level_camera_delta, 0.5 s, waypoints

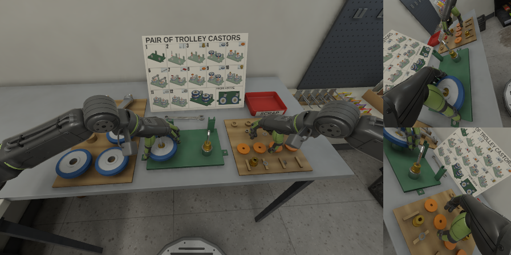R 239 443 330, -1 100 2, -56 -2 83, 56, tips 15 11 125, 24 82 125, 7 83 126, -10 40 66, -21 39 60. L -94 435 303, 3 100 1, -83 2 -55, 96, tips 15 10 124, 21 -103 125, 4 -102 126, -12 -98 122, -28 -98 106. Base. Head 0 48. Camera 488, 0 74 67, 100 0 0

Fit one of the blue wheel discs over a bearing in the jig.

R500500500t500499500i500500500m500500500r500500500l501500499 L500504500499500500500t500509496i500492496m500490497r500486497l500492495 B500500500 E501499
